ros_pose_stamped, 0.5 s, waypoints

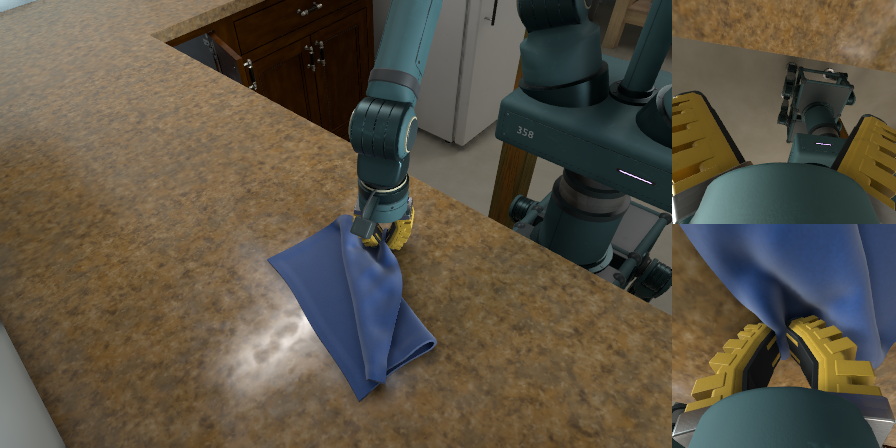R 613 -110 14, 1 0 -100, 55 -84 1, 5. L 474 278 228, 0 0 -100, 0 -100 0, 87. Camera 974 227 550, -44 -55 -71, -72 69 -9
right_pose: {position: {x: 0.6133, y: -0.1103, z: 0.0140}, orientation: {x: 0.958, y: 0.287, z: 0.004, w: 0.004}}
right_gripper: {position: 0.0047}
left_pose: {position: {x: 0.4745, y: 0.2785, z: 0.2279}, orientation: {x: 1.000, y: 0.000, z: 0.000, w: 0.000}}
left_gripper: {position: 0.0870}

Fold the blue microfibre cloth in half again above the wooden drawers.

right_pose: {position: {x: 0.6147, y: -0.1117, z: 0.0120}, orientation: {x: 0.958, y: 0.287, z: 0.002, w: 0.001}}
right_gripper: {position: 0.0006}
left_pose: {position: {x: 0.4748, y: 0.2783, z: 0.2279}, orientation: {x: 1.000, y: -0.001, z: 0.000, w: 0.000}}
left_gripper: {position: 0.0872}
